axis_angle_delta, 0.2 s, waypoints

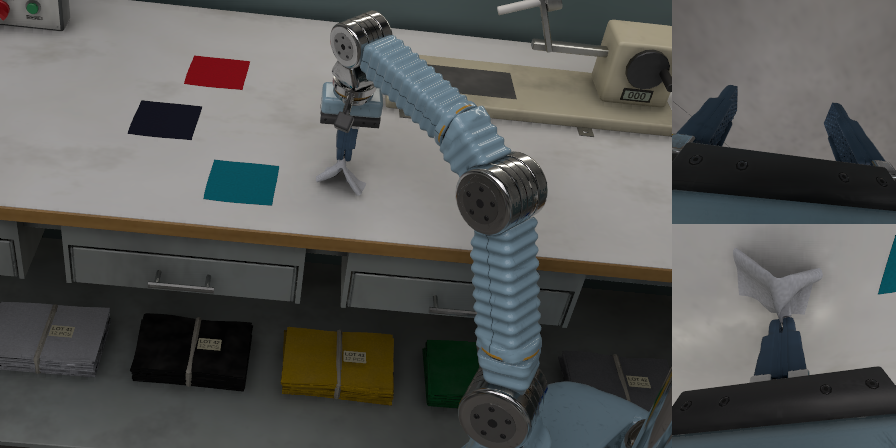R 12 -637 889, -8 -9 -99, 73 -69 0, 2. L 425 202 956, 0 0 -100, 0 100 0, 94. Camera 981 214 1768, -59 -51 -63, -72 69 11

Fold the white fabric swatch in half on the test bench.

right position: 1.4 1.0 -1.6; rotation: 0.97 0.24 -0.01 0.2; gripper: 0.3
left position: 0.0 0.0 0.0; rotation: -0.75 -0.66 -0.02 0.1
